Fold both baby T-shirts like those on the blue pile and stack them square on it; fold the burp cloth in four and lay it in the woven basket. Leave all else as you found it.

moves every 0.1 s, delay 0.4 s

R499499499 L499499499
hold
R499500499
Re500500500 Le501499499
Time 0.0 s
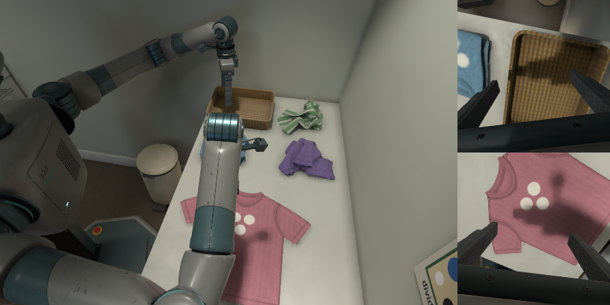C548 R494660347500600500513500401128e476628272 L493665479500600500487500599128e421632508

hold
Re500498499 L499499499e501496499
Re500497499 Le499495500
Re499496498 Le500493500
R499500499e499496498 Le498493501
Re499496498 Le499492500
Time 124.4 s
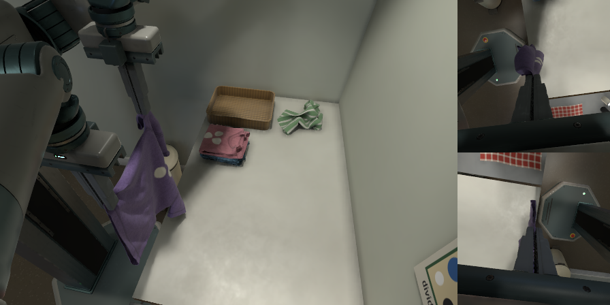C548 R440610316500600500402500520003e448548232 L450593364500600500598500480002e485529440

hold
hold
R493498502500500503500 L492499502500499503500
R486496503501500506500 L485498504501499506500
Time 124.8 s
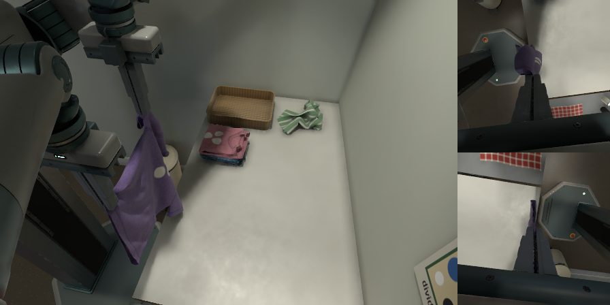C548 R440610316500600500402500520003e448548232 L450593364500600500598500480002e485529440

R478495505502500510500 L478496506502500510500
R474495506503500512500 L475495506503500513500
R476496505503500512500 L477496504503500513500
R482497504502500511500 L483498503502500511500
R495502502 L495503501501500507500
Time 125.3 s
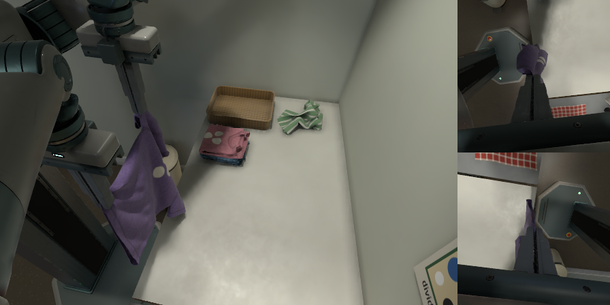C548 R437609316495600501402495520003e448548232 L447593365496600501598504481002e485529441

R508507500 L507507499
R520512498500500501500 L519513496e504515503
R528515496 L526518494
R532518493e497517493 L530521493
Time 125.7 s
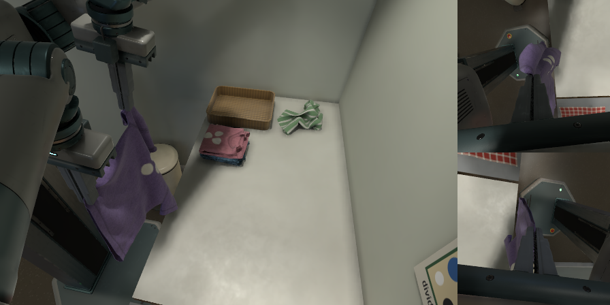C548 R430608318481598504404481519003e448550232 L440592366481598504596519481002e486532441

R534520491500500499500 L533522493500500498500
R535521491500500498500 L537522494
R535522491499500497500 L539523494499500497500
R536524492499500496500 L540525493499500497500
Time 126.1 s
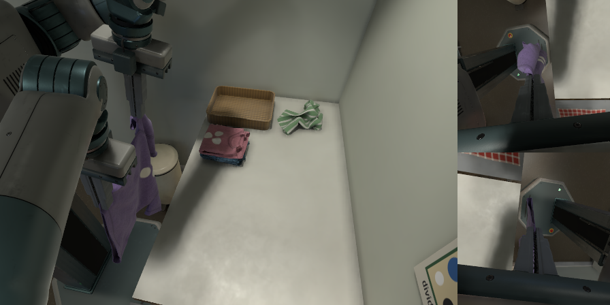C548 R438613317479598504404479519003e448555231 L447597365479598504596522481002e487537442

R538527494 L540526491499500497500
R538528494500500497500 L539526491500500497500
R538528492500500497500 L539526491500500496500
R538528492499500496500 L540526491499500496500e503515495
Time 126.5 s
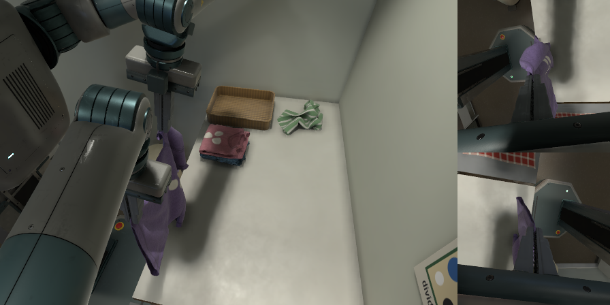C548 R451621313480598504404480519003e447562229 L461605362480598504596520481002e489545442

R537528492499500496500 L540527492499500496500
R538529493499500496500e504513506 L540528492499500496500
R539529492499500496500 L539529492499500496500
R539530492499500496500 L538530491499500496500
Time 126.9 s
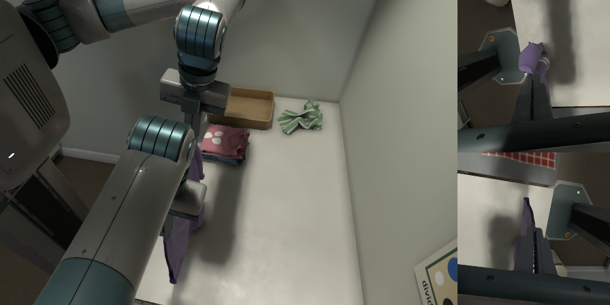C548 R465631311483598504403483520003e448569229 L476615359483599504597517481002e491553441

R539529493500500496500 L538532491499500496500
R536530495500500496500 L538533491499500496500
R534529497500500496500 L538533492499500496500
R532530497499500495500 L537531492499500496500
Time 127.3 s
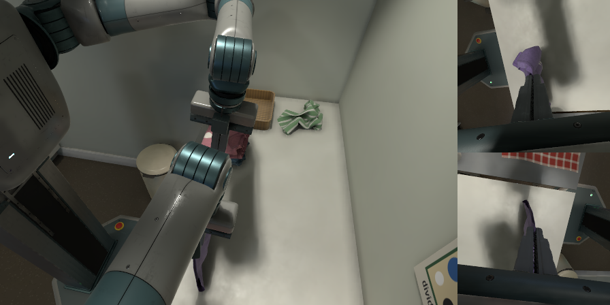C548 R479642308487599502403486520003e449574231 L490626356487599503597514480002e492559439

R531531496 L538530493499500496500e502517486
R530531495499500496500 L537531493499500496500e502517484
R530531493499500496500 L537534493499500496500e501517485
R529530493500500496500 L535535494499500496500
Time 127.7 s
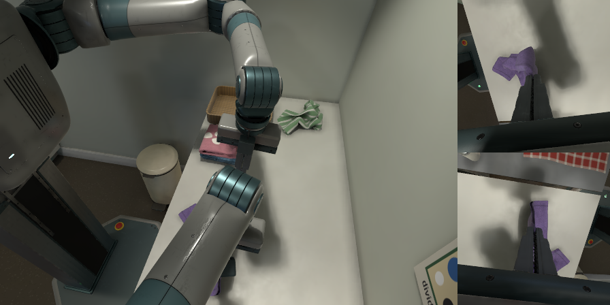C548 R493653306490599502403490520003e451580234 L505638353490599503598510480002e493566435

R528529494500500496500 L534534493499500496500
R525529495500500496500 L533533492499499496500
R522529496499500496500 L532534491499499496500
R520529497 L531534492499500496500
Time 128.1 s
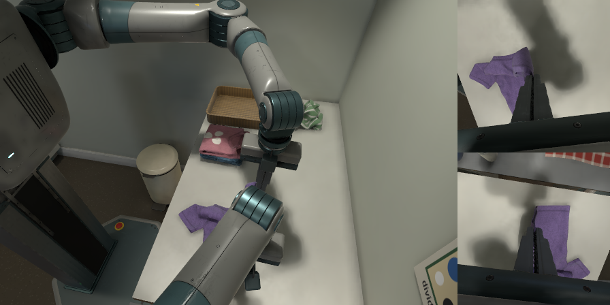C548 R504665303494600501402494520003e453585238 L519651351494600502598506480002e494573430

R520528497499500497500 L530534493
R517526497 L528533495499500497500
R514522497 L524532495
R510518497500500498500 L520531495
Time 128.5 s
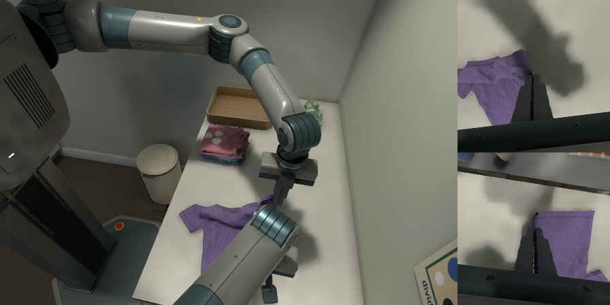C548 R513676301497600500402497520003e454591243 L531664348497600501598503481002e494580423

R508516497 L517530495
R506512497 L514528496e495515473
R505509499 L511524497e494514477
R503506500 L508518498e495512480
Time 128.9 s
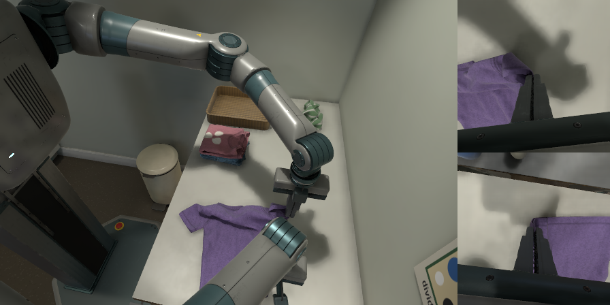C548 R520686300499600500402499520003e456596248 L541676346499600501598501480002e493588415

L505512498
R499501500 L502506499
hold
L499499500
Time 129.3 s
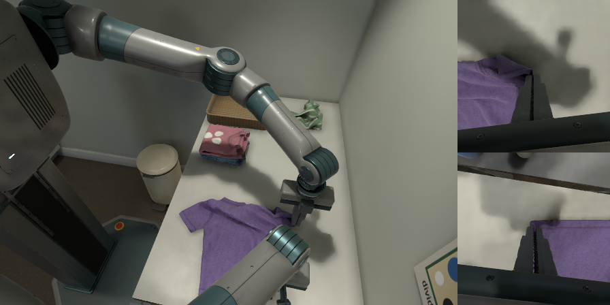C548 R522691299500600500402500520003e456599250 L546687345499600501598501480002e491593406

hold
hold
hold
L498500500500500500514
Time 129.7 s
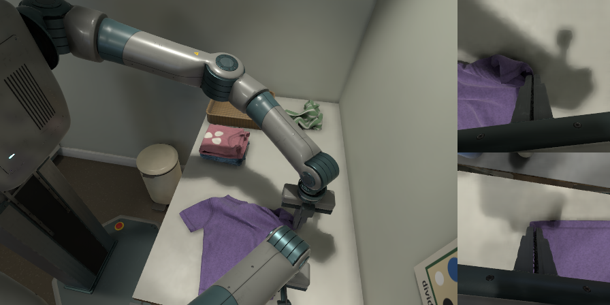C548 R523691299500600500402500520003e456600251 L548689345500600500598500480002e490596403

L499500500500500500511
L499501500
L500500500500500500506
hold
L500499500500500499506
L500497500
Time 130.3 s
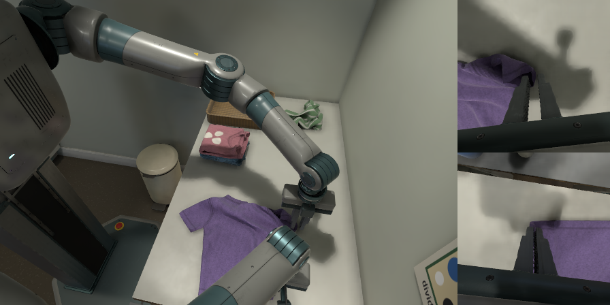C548 R523691299500600500402500520003e456600251 L548690344500600501598500480014e490596403

L501493501500500500504
L503486502
L504480503
L503475504
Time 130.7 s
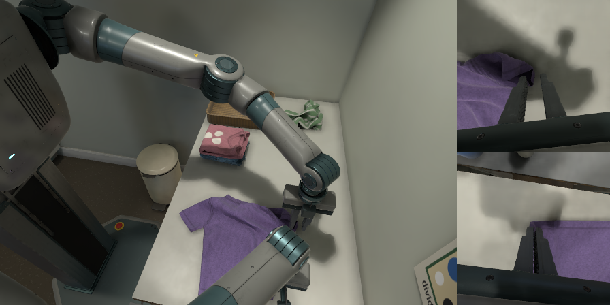C548 R523691299500600500402500520003e456600251 L548690344500600501598500480024e490596402

L501474505
R499499501 L497476508499500499500
L495477510499500498505
L492478515499500497500
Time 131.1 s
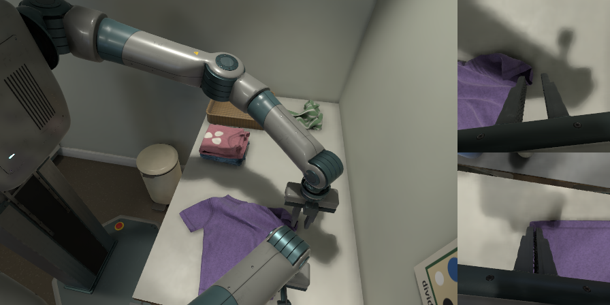C548 R523691299500600500402500520003e456600251 L549686345500600501598500480028e491594402

L490478518500500497497e504484529
L489481519500500498500
L489485516499500498500
L492491509
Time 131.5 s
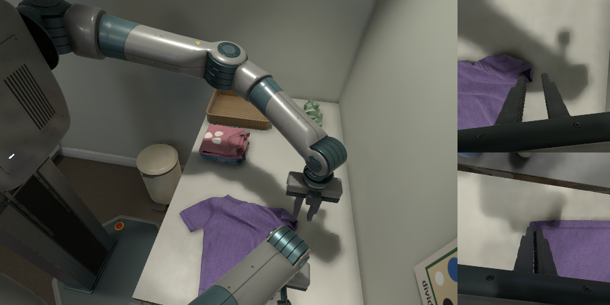C548 R523691299500600500402500520003e456600251 L549678347501600500598499480033e493590409

hold
hold
hold
L495503498500500501503
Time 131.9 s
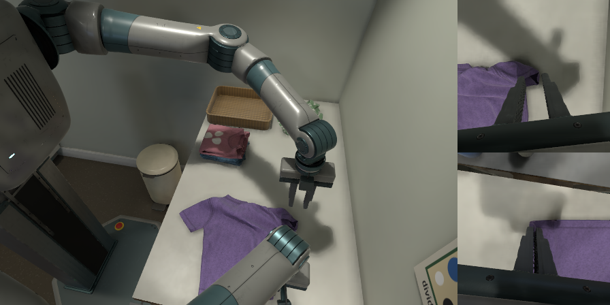C548 R523691299500600500402500520003e456600251 L546671353505600499598495480030e494584421

L492507496501500501507
L488512495501500502500
L486515494501500502504
L484517494500500502500
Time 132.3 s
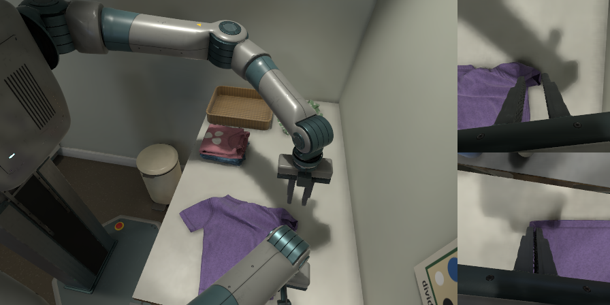C548 R523691299500600500402500520003e456600251 L545670354505600499598495480030e494584423

L482517493500500502503
L483515494500500502500
L486512495500500502500
L492507498
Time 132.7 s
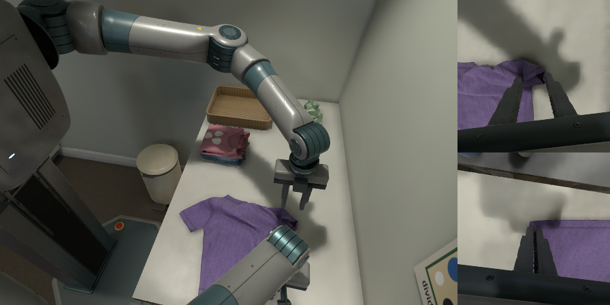C548 R523691299500600500402500520003e456600251 L542674352503600500598497480041e493586421

hold
L498500500
hold
hold
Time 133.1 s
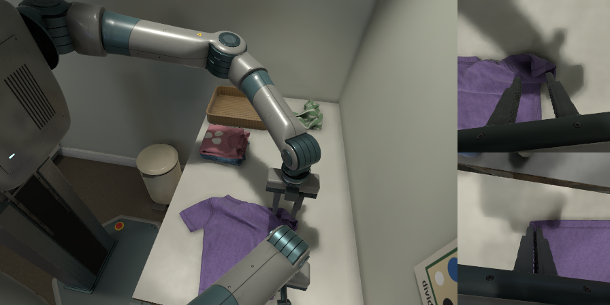C548 R523691299500600500402500520003e456600251 L537680350501600500598499480044e493590420

L501502502500500499496
L503507503500500497490
L504512503500500496500
L503515502499500495500
L502516502499500495500
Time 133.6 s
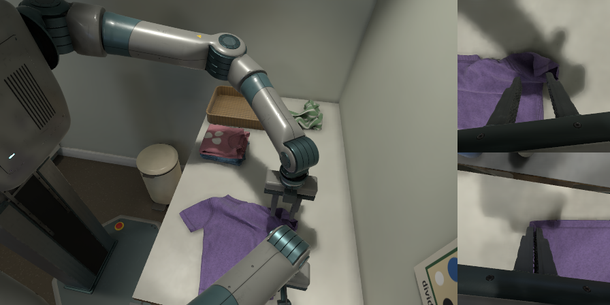C548 R523691299500600500402500520003e456600251 L536681350500600500598500480044e492591420

L500517503499500496500
L500516502499500497500
L500513501499500498503e499505496
L500507500500500499497e499503495
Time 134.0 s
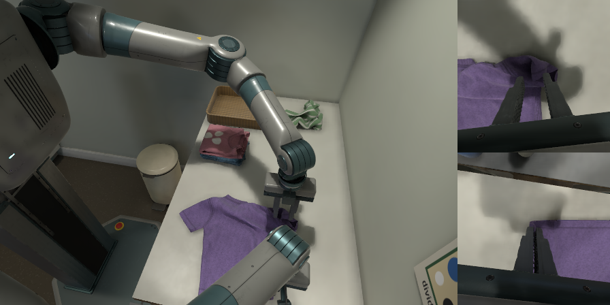C548 R523691299500600500402500520003e456600251 L537685350504600500598496480034e492593421

hold
hold
L499499500
hold
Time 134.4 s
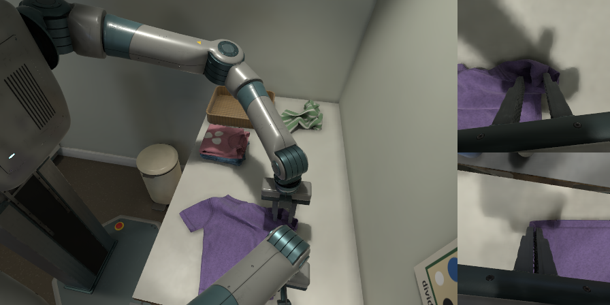C548 R523691299500600500402500520003e456600251 L538691351508600498598492481037e491596422

hold
L499499500500500499504
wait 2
L499499500500500500497
hold
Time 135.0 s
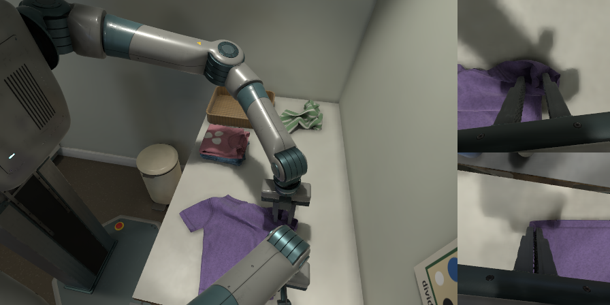C548 R523691299500600500402500520003e456600251 L538692351508600499598492481031e491596421

L499499500500500500492
hold
L500498500500500500494
L501498500
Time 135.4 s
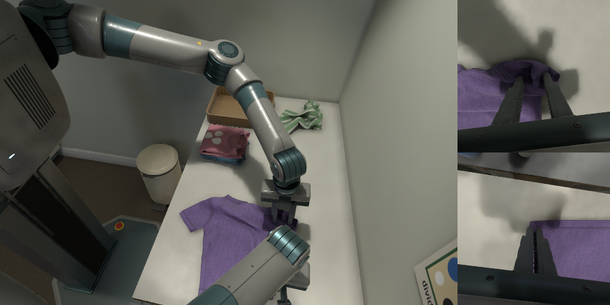C548 R523691299500600500402500520003e456600251 L538692351509600499598491481032e491596421

L501499500499500500494
L501499500
L501499500500500500496
L501498499
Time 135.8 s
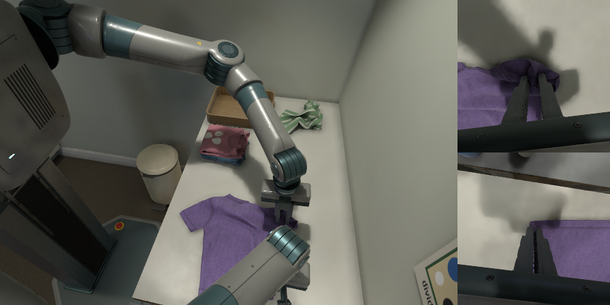C548 R523691299500600500402500520003e456600251 L538692351509600499598491481018e491596421

L501498499500500500495
hold
L500499501
L500499501
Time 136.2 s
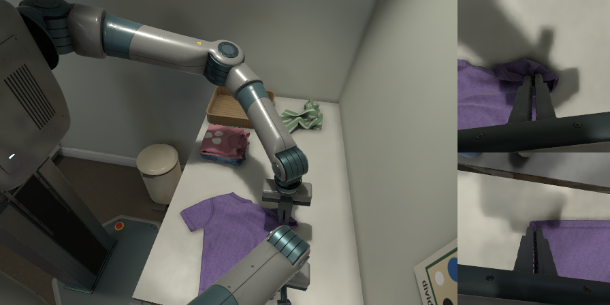C548 R523691299500600500402500520003e456600251 L539692351508600498598491481007e491596421

hold
hold
hold
L500492501500500499500
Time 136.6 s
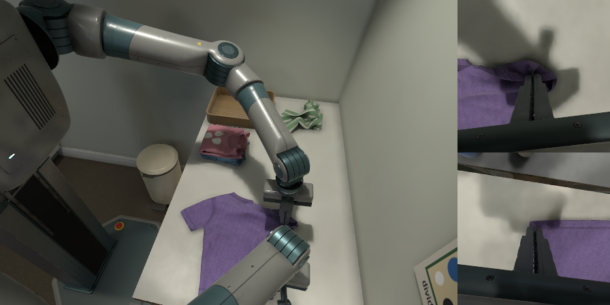C548 R523691299500600500402500520003e456600251 L539692350508600498598492480003e491596420

L501484502500500498500
L505477502500500497500
L507474502499500497500
L510473504499500497500
L511474506499500496500
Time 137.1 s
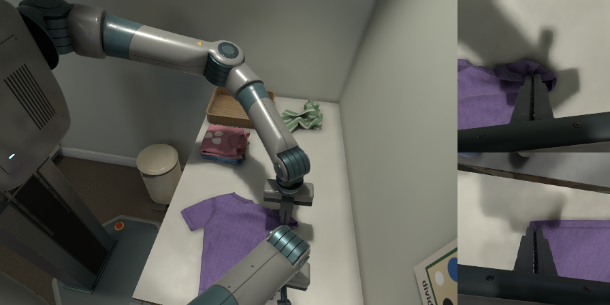C548 R523691299500600500402500520003e456600251 L539691351509600498598491480003e491596421

L512477505499500496500
L511482504500500496500e502489501
L508488502
hold
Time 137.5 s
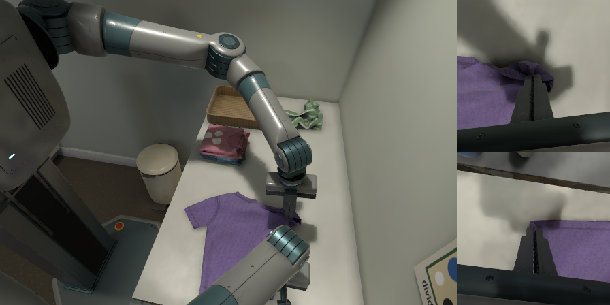C548 R523691299500600500402500520003e456600251 L542683351512599497597487480003e492591424

L500498501
hold
hold
hold
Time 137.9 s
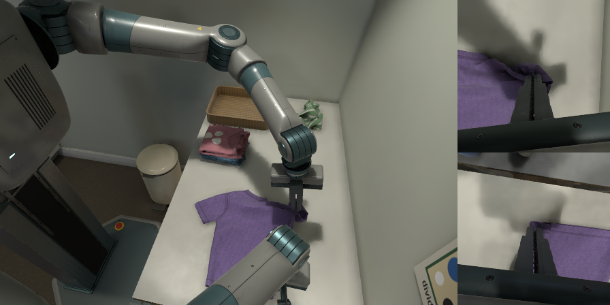C548 R523691300500600500402500520003e456600251 L546676353517599497597483480003e493587426

hold
L499499501500500500509
L499498501
L500497501500500500509
L501495501
L501493502
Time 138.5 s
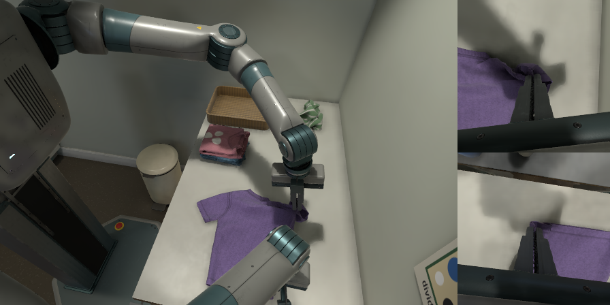C548 R523691299500600500402500520003e456600251 L547676353517599497597483480003e493587426

L502493502
L502493502
L502493502
L501492501
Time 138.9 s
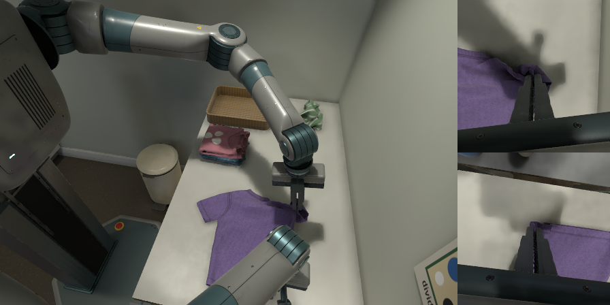C548 R523691299500600500402500520003e456600251 L547675353517599497597483480004e493586426

L501492501
L501493501
L501493501
L502493502
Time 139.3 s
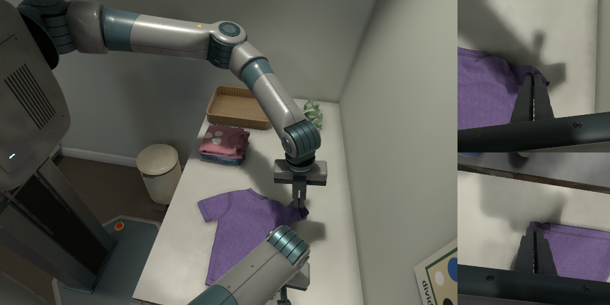C548 R523691299500600500402500520003e456600251 L548673354517599497597483480003e493585426

L502493502
L501494502
L501495501
L500496501
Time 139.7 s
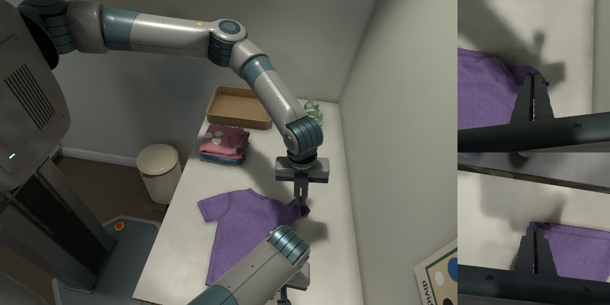C548 R523691299500600500402500520003e456600251 L549671354517599497597483480003e493584427

hold
hold
hold
R499493500 L495493500500500500490
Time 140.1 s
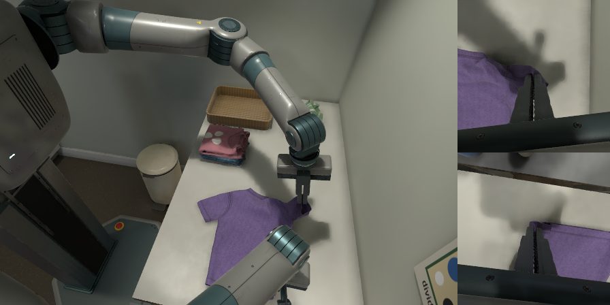C548 R523691299500600500402500520003e456600251 L550669354517599497597483480003e493583427

R499487500 L491486500500500501500
R498477501 L486476501501500502500
R496472502 L481469501501500504500
R494467503 L477464502501500504500e502478505
R491467503 L475463503501500505500
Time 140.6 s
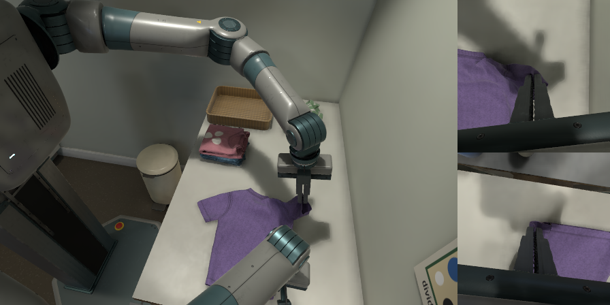C548 R523691299500600500402500520003e456599251 L549669355516599497597483480002e493583427

R489468503 L473464503501500505500
R487469502 L472467503501500505500
R484471502 L471469504501500504500
R482472503 L472470504501500504500
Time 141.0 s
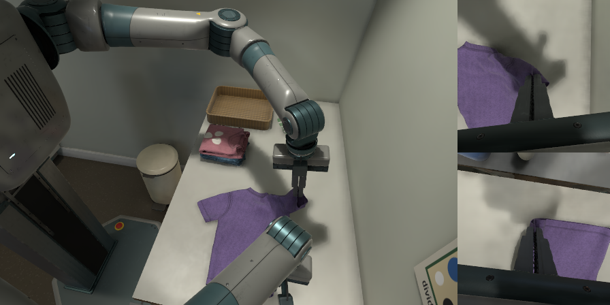C548 R522682300501600500402501520003e456595248 L544659355513599497597486480002e494577430

R482477504 L476476504
R485482503 L482482504
R490490502 L489490502
hold
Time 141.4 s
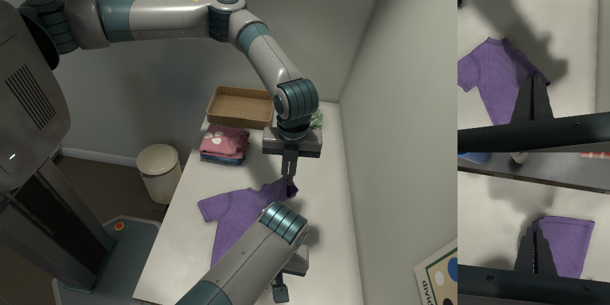C548 R518671301501600500402501520003e455589244 L534647356509600498598491480002e493570434

L498499500500500501500
L499499500
hold
hold
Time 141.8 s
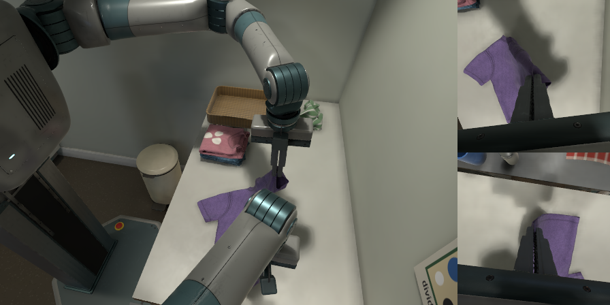C548 R512664302501600500402501520003e454586240 L527640357506600499598494480002e493566437

hold
hold
R503502499 L503503499
R507505498 L507507498
R513510497 L513512496500500499500
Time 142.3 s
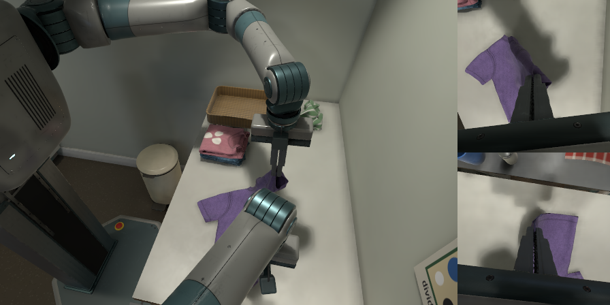C548 R512664302500600500402500520003e454586240 L527640357505600499598495480002e493566437

R517513497500500499500 L517517495500500498500
R520516496 L520521494500500497500
R522517496499500498500 L521524494499500496500
R521518496499500497500 L523526494499500496500e502513484
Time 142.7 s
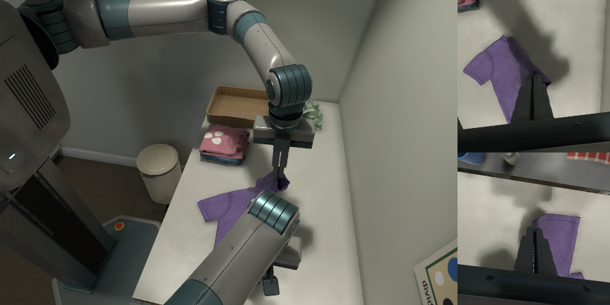C548 R514665301500600500402500520003e454586241 L529641357505600499598495480002e493567437

R520519495 L524528496499500496500e501516485
R518521495500499497500 L525528496499500496500e501517483
R517523495500500497500 L523529494499500495500
R515524496499500496500 L522529493499500495500
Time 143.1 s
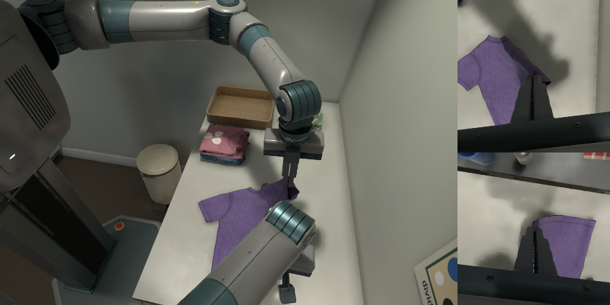C548 R522672300501600500402501520003e456589245 L537649354508600499598492480002e494571432

R514524498499500496500 L520530493499500495500
R512522499499500496500 L520530493499500495500
R511519499499500496500 L520530493499500495500
R508515500499500496500 L517527494499500495500
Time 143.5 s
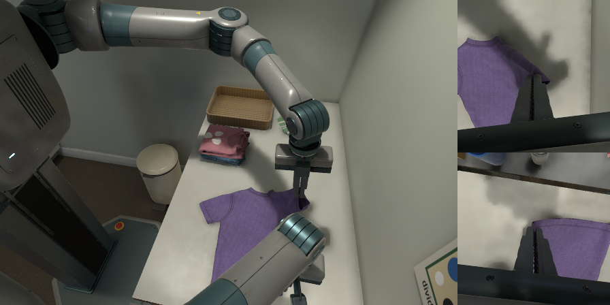C548 R529680298503600500402503520003e458593250 L546660353513599498597487480002e494577427

R506511499499500496500 L513525495499500495500
R503507498499500496500 L510519496
R500504498500500497500 L506514497499500497500
R499502498500500498500 L503507499
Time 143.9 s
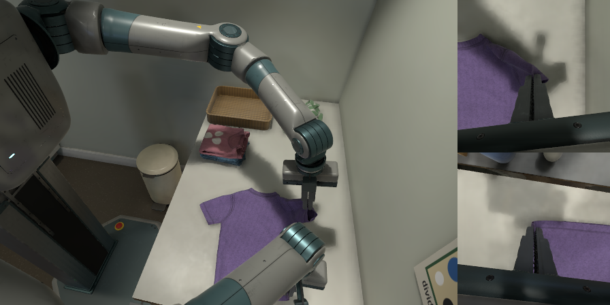C548 R533688298507600498402508520003e458597254 L554672350517598497596482480002e494584421

hold
hold
hold
hold
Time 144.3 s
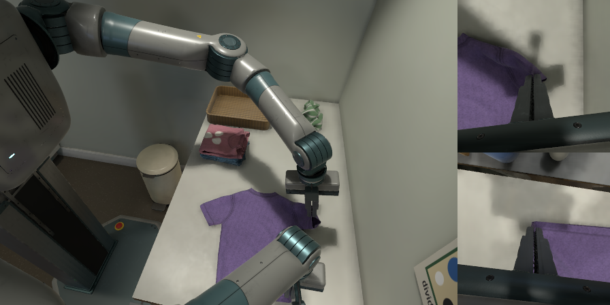C548 R535691297511599498403512520003e458599255 L557679348522598496596478480002e493590417

R498498501500500499500 L496497500
R497497501499500498500 L492494501
R497496501499500496500 L486490501500500499500e501492508
R497496501499500495500 L481488502500500498500
R496496500499500494500 L475489502
